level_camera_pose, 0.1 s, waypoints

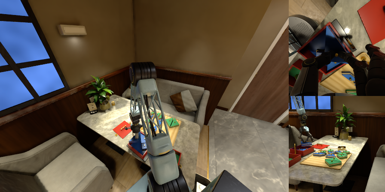R -81 881 607, 0 100 0, -21 0 98, 8, tips 0 -18 175, 30 95 176, 0 13 178, -30 95 176. Base. Camera 1020, 0 55 84, 100 0 0
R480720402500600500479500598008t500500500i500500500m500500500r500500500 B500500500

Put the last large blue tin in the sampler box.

R480723402500600500478500598000t500508497m500487495r500501500
